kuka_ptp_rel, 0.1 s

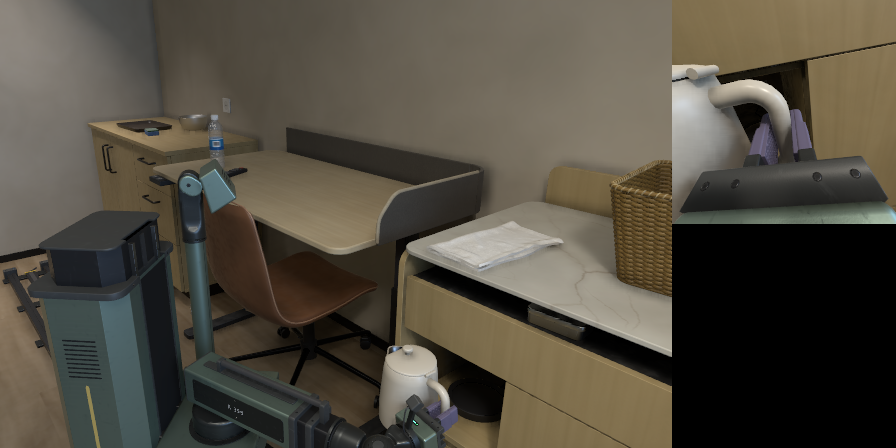R joints 27 17 17 102 -64 84, 581 -89 177, 79 59 18, 60 -80 1, 19. Torso joints 109. Base. Camera 418 -1002 915, -8 94 -33, 100 9 0

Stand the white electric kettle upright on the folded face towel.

PTP_REL {A1 -0.01, A2 0.0, A3 0.0, A4 0.21, A5 0.03, A6 0.08}
GRIP(0.0)
SET_torso({t1 9.8})
